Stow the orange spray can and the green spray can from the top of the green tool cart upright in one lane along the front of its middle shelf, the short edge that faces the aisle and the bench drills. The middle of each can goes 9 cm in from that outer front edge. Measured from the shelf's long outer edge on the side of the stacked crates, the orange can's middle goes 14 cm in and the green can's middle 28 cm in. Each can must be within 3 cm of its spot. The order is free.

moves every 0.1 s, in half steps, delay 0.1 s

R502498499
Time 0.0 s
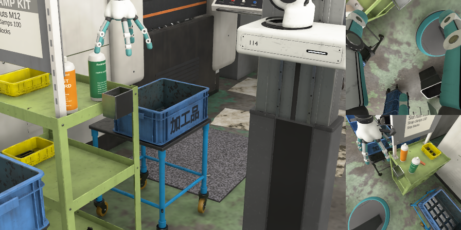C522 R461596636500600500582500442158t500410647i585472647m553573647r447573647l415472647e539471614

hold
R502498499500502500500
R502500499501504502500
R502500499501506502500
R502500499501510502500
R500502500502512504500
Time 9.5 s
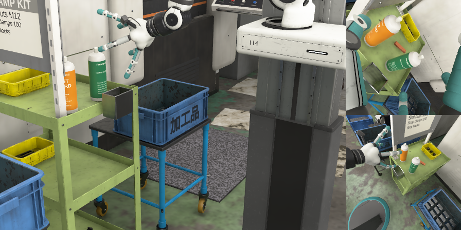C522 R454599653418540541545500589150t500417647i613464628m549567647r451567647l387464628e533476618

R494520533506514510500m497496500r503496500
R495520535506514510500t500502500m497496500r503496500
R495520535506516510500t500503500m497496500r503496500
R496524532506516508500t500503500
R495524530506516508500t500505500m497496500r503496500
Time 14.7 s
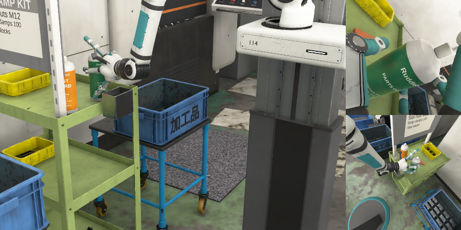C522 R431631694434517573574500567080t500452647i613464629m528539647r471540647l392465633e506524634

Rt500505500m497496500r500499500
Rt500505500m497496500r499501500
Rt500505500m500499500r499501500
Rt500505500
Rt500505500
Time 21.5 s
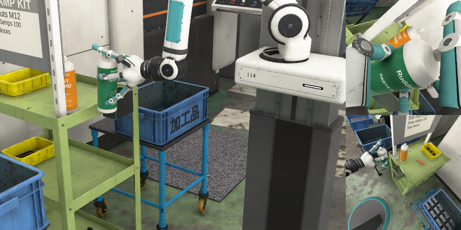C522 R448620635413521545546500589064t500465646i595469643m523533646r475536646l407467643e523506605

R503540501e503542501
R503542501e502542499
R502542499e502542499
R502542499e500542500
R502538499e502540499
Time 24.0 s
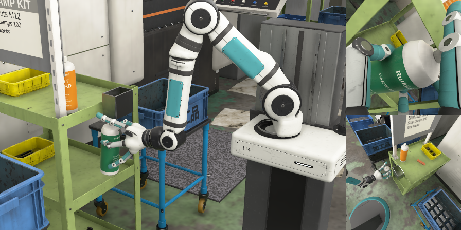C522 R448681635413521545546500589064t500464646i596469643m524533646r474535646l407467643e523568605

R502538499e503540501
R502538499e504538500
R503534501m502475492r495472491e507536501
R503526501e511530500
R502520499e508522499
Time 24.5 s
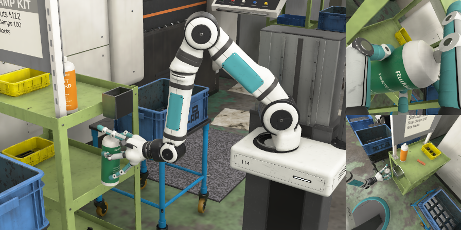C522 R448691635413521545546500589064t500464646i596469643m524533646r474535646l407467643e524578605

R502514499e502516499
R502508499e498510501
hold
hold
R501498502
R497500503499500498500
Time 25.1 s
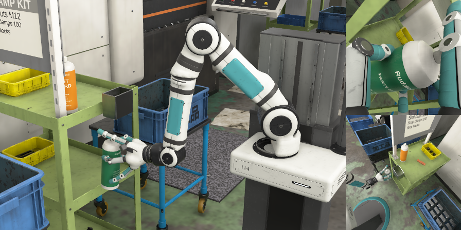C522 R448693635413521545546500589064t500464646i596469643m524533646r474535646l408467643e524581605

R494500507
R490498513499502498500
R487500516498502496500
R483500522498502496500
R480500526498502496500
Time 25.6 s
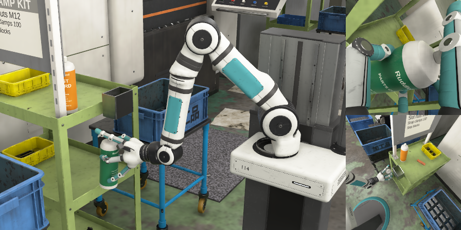C522 R445694637414523545547500588064t500464646i596469643m524533646r473535646l408467643e524581607

R479502528498502496500
R478500526497504497500
R479500528497504497500
R479500528498504496500
R481502527498504496500
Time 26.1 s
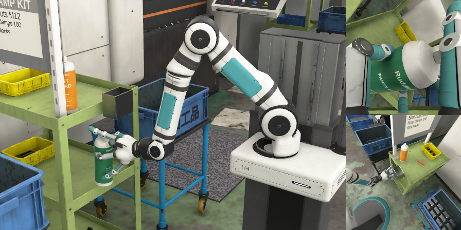C522 R439695646416527548549500587064t500464646i596469643m525533646r473535646l408467643e524582611

R481500527
R479498528499502498500
R480500530499504498500m501475493r497472491
R480500530499506498500
R480500530
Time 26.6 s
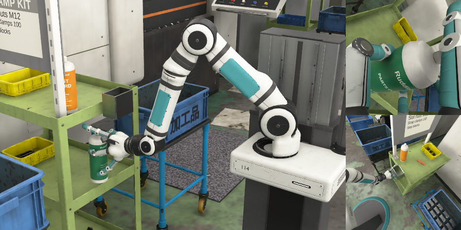C522 R433696653418529550552500585064t500464646i596469643m525533646r473535646l408467643e523584614

R480500530498504501500
R482500529498506501500
R482498529500506500500
R483500531500504500500
R485500532500504500500
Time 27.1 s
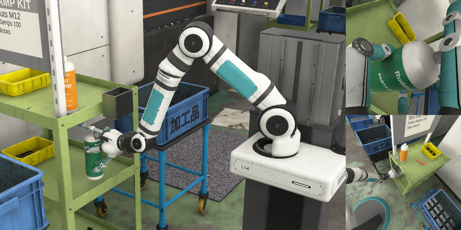C522 R427697662421530553556500583064t500464646i596469643m525533646r473535646l408467643e521587617

R485498532499506498500
R491496530499506498500
R494498528500504500500
R500502530500504500500
R502506532500506500500
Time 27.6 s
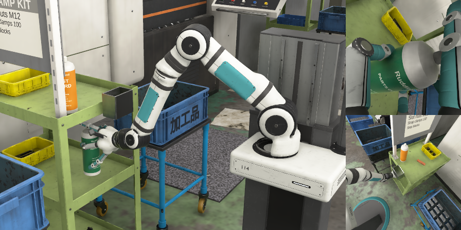C522 R423698671424531557560500580064t500464646i596469643m525533646r473535646l408467643e519590621

R504508531500506500500m499475492r498472491
R506512530500506500500
R510516530500508500500
R511516532500506500500
R510514530500506500500
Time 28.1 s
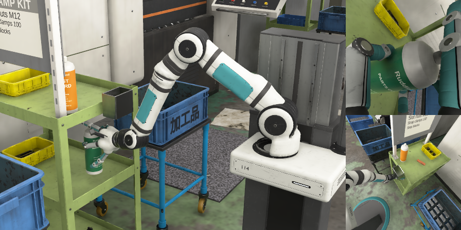C522 R425702679427531561564500576064t500464646i596469643m525533646r473535646l408467643e517593624

R513516531
R514516529500504500500
R513518527500504500500
R513516521
R511514515500502500500
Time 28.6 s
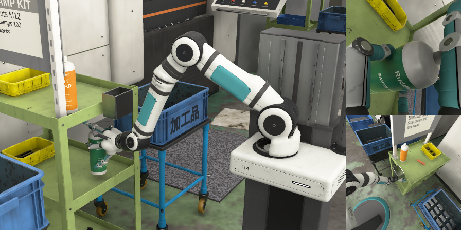C522 R428707688430531564568500574064t500464646i596468643m525533646r473535646l408467643e516598630

R508510510
R507506506
R506500504
R503498501t500529486r499472491
hold
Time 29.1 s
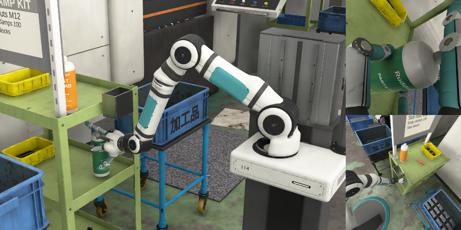C522 R430710691431532565568500573064t500464646i596468642m525533646r473535646l408467643e516600631

hold
Rt500530485m498476492
hold
R502498499
R501500502
R501502502
R502502499
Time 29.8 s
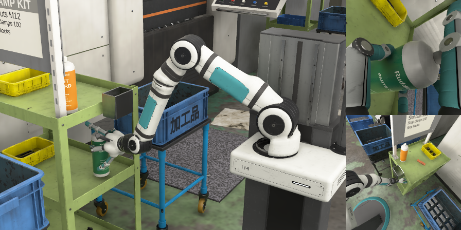C522 R429711691431532565568500573064t500464646i596468642m525532646r473535646l408467643e515600632

R503500497
R501500497
R502502499
R502502499
R502500499
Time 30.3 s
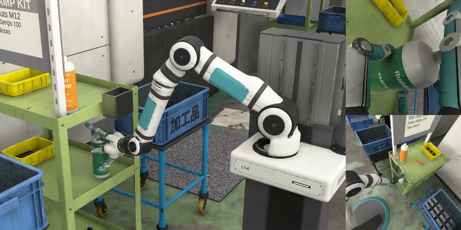C522 R430712691431532565568500573064t500464646i596468642m525532646r473535646l408467643e515601632

R501500497
R502500499
R500500500r500472491
R500502500
R502504499
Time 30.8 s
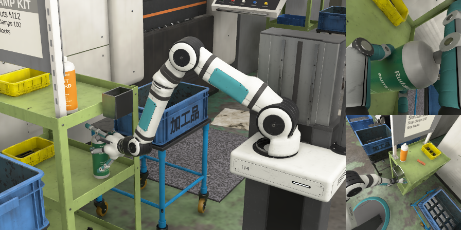C522 R429713691431531565568500573064t500464646i596468642m525532646r473535646l408467643e514602632

R502496499
R502496499
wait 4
R502498499t500516494i502500499m496489497r502486496l502502501
Rt500501500i501500500m500499500r500499500l500500501
Rt500499500m501500500r499500500l500501500
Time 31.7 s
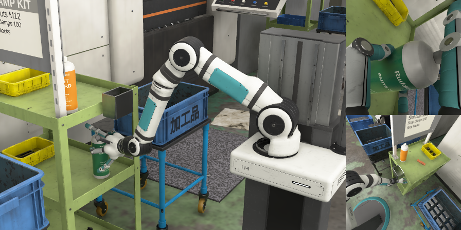C522 R429713691431532565568500573064t500464646i596468642m525533646r474535646l408467643e514602632

Rm501500500r499500500l500501500
Rt500500499i499500500m501500500r499500500
Rt500499500i500499500m501500500r499500500l499500499
Rt500495500i502499499m504504500r496504500l496500498
Rt500487500i510497493m506508500r493508500l493500496
Rt500486500i511497492m507510500r492510500l484498490
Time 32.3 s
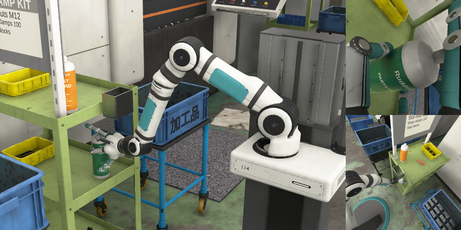C522 R429713691431532565568500573071t500460646i598468642m526535646r472538646l406466642e514602632

Rt500487500i508498494m506510500r494510500l485497490
Ri505499496m503506500r497506500l489498492
Ri504499496r499502500l495499495
Ri504499496r501499500
Rr501498500l496499496
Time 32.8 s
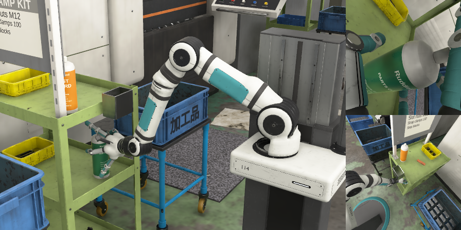C522 R429713691431532565568500573100t500443646i608465634m533546646r465549646l390464632e514602632

Ri505498495r502498500l496499496
hold
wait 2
R504492498t500499500i502499498m501500500
R505484496t500498500m501501500r499501500
R507476495
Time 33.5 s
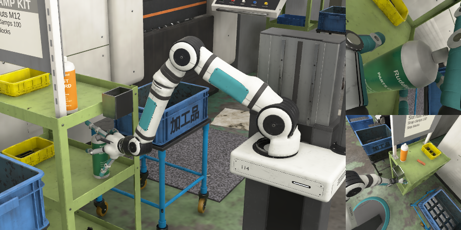C522 R430712691431532565568500573099t500442646i608465633m533546646r466547646l391465633e515601632

R510474494
R515470489t500499500m501502500r499501500
R515468485t500499500
R521468478t500499500r499501500
R526472474m501501500
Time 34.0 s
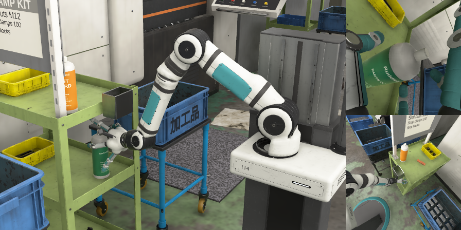C522 R434704687431532565568500573103t500441646i608465634m535548646r465548646l391465633e519593629

R529476471501498502500i504499496
R528482469
R528490469501498502500i505499495
R526500468500498500500
R520504466500496500500
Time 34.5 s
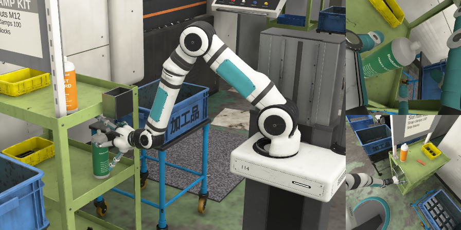C522 R441700680429531564567500574104t500440646i608465634m535549646r465548646l391465633e522588625

R515504463500494500500m500499500
R514504460500494500500
R513504458500494500500t500501500r500499500
R510504457500494500500i504499496m499499500
R507502458500494500500
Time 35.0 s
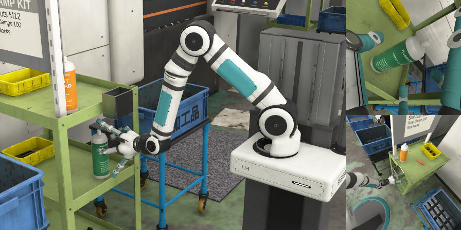C522 R444702669426531560563500578103t500441646i608465633m535548646r465548646l391465633e522586622

R505500459500492500500
R507498460501492502500t500501500i504498496r501499500
R509496459501492502500
R507496458500492500500
R507494458500492500500
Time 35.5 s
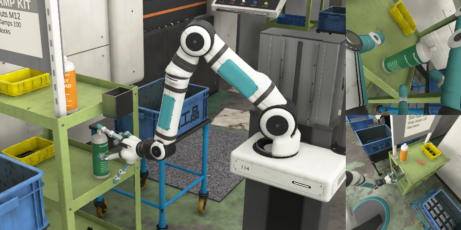C522 R446702656422531554557500582101t500442646i609464633m535548646r465547646l391465633e522585616

R504492457500492500500
R505492459500490500500i504499496m499499500
R503492460500490500500
R504492462500490500500
R504492462500490500500t500501500i503499497
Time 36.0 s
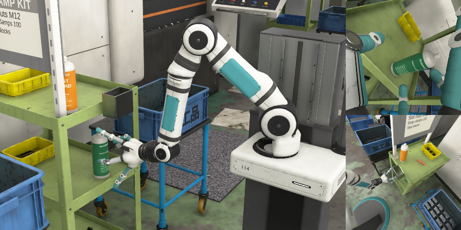C522 R446700646418531548550500586100t500442646i609464632m534547646r465547646l391465633e523583612

R501490461500490500500i504499496
R499488461500490500500
R500488463500490500500
R500488470500490500500
R502490478
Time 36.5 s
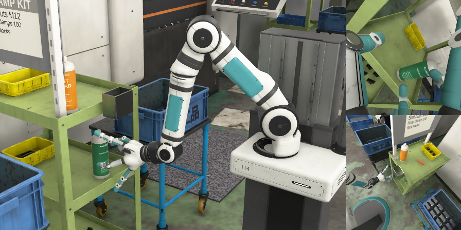C522 R446698636414531540542500591100t500442646i610465632m534547646r465547646l391465633e525580608

R503492486500496500500
R501496493
hold
hold
hold
R503488497500498500500
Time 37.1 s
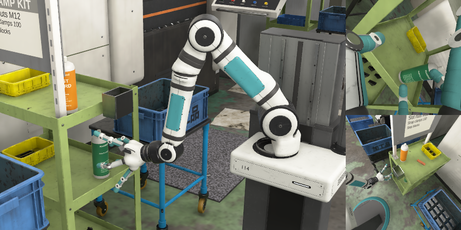C522 R446697633413531538540500592100t500442646i610465632m534547646r465547646l391465633e526579607

R503478492500496500500
R502466488500494500500
R498454486501492502500
R498444484500492500500
R497438482498490501500
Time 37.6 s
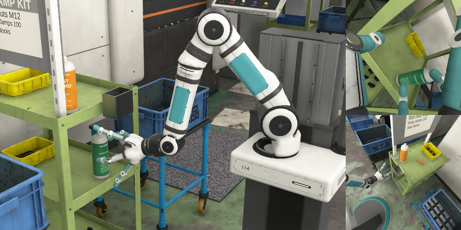C522 R446687629411531533534499594100t500442646i610465632m534547646r465547646l391465633e536572606

R497432482498490501500
R498432486500492500500
R498430490500492500500
R498430494500492500500
R500430500500494500500
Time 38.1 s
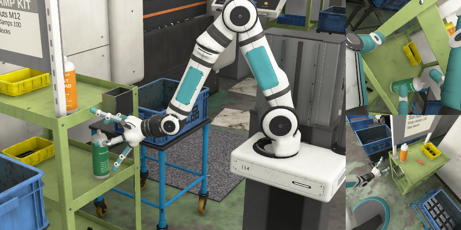C522 R445671626409531526527500596100t500442646i610465632m534547646r466547646l391465633e551564604

R502430504500494500500
R503426501
R504424500500496500500
R502426499500496500500
R499430503500496500500
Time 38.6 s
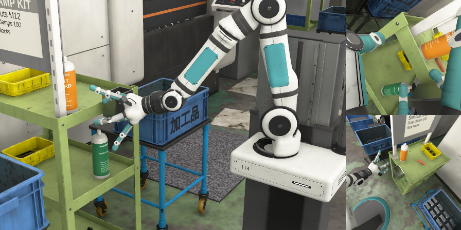C522 R445649626407531521523500597100t500442646i610465632m534547646r466547646l391465633e574557602

R497432503500496500500
R498436505500496500500
R499438509500496500500
R499438513500496500500
R497434523500494500500
